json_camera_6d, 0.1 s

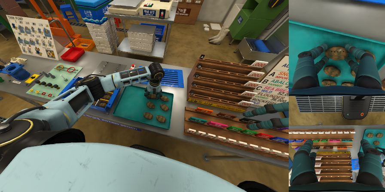R 359 81 257, 0 54 84, -97 -21 14, 112, tips 19 -66 131, 19 66 131, -19 66 131, -19 -66 131. L 58 -2 657, 0 54 84, 100 4 -2, 39, tips 19 26 131, 19 -29 132, -19 -29 131, -19 29 132. Base. Camera 573, 0 -54 -84
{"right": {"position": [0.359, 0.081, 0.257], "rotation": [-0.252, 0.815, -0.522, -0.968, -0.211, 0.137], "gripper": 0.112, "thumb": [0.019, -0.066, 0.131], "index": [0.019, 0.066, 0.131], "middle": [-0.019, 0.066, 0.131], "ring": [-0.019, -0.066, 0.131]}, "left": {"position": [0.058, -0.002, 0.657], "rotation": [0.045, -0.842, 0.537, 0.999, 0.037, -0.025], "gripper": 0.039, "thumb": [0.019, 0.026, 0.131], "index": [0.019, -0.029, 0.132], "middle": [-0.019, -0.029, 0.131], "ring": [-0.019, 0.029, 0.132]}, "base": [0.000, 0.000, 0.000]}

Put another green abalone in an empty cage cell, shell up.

{"right": {"position": [0.360, 0.081, 0.257], "rotation": [-0.252, 0.814, -0.523, -0.968, -0.211, 0.138], "gripper": 0.112, "thumb": [0.019, -0.066, 0.131], "index": [0.019, 0.066, 0.131], "middle": [-0.019, 0.066, 0.131], "ring": [-0.019, -0.066, 0.131]}, "left": {"position": [0.058, -0.002, 0.657], "rotation": [0.045, -0.842, 0.538, 0.999, 0.037, -0.026], "gripper": 0.035, "thumb": [0.019, 0.026, 0.131], "index": [0.019, -0.025, 0.131], "middle": [-0.019, -0.025, 0.131], "ring": [-0.019, 0.026, 0.131]}, "base": [0.000, 0.000, 0.000]}
